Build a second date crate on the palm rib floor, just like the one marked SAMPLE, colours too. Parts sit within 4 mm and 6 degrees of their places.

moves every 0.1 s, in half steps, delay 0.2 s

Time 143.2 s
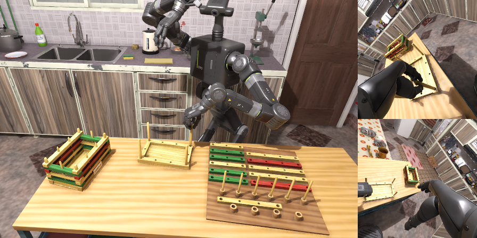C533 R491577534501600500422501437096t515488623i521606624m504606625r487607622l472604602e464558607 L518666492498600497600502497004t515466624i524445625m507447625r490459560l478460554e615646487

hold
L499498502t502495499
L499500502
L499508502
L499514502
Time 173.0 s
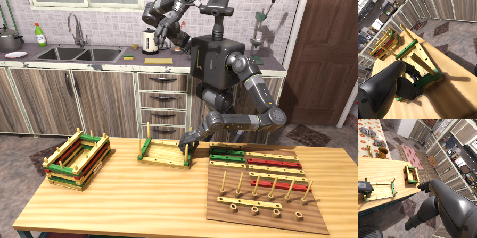C533 R491577534501600500422501437096t515488623i521606624m504606625r487607622l472604602e464558607 L515692479497600499598502482020t515472625i523436626m506436625r490457556l478458551e614654491

Lt500506500i500494500m500494500r500502504
Lt500504500l500502505
L498498504r500501507l500501504
hold
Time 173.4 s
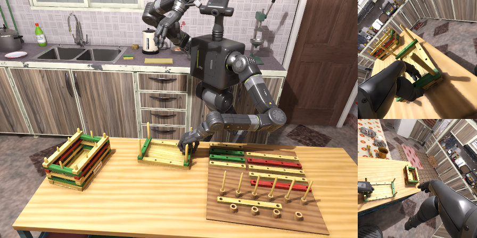C533 R491577534501600500422501437096t515488623i521606624m504606625r487607622l472604602e464558607 L515692479497600500598503482031t515477625i523431626m506430625r490458558l478459552e614654491

Lr500500504l501501503
L499494502r500500502l501501503
L499478502
L499456502l500500502
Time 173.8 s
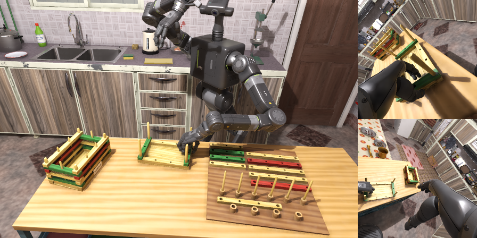C533 R491577534501600500422501437096t515488623i521606624m504606625r487607622l472604602e464558607 L515692479497600500598502482034t515478625i523429626m506429625r490460564l478461556e614654491

L500426500
L501406503
L502392501
L498392504
